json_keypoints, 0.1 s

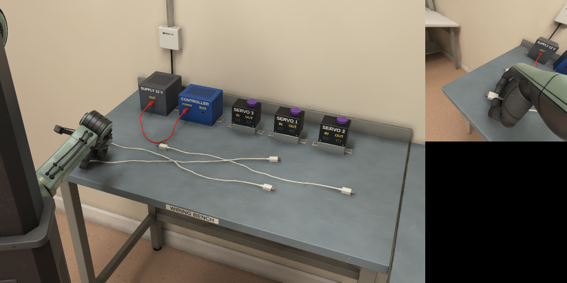R 465 -101 -1, 7 33 -94, 98 -21 0, 3, tips 22 39 128, 26 70 130, 8 52 86, -13 49 77. Base. Camera -805 -337 861, 84 -11 -54, -13 -99 0
{"arm": {"points": [456.0, -140.2, 112.3, 453.5, -98.4, -0.7, 475.7, -103.2, -0.7], "thumb": [22.5, 39.2, 127.8], "index": [26.1, 69.8, 130.3], "middle": [7.9, 52.4, 85.9], "ring": [-13.4, 48.6, 76.6]}, "base": [0.0, 0.0, 0.000]}

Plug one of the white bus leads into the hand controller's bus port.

{"arm": {"points": [456.0, -140.2, 112.3, 454.8, -98.7, -0.7, 474.3, -102.9, -0.7], "thumb": [26.5, 67.2, 111.8], "index": [30.2, 42.8, 112.3], "middle": [7.9, 52.4, 81.9], "ring": [-13.5, 48.6, 74.0]}, "base": [0.1, 0.0, 0.000]}
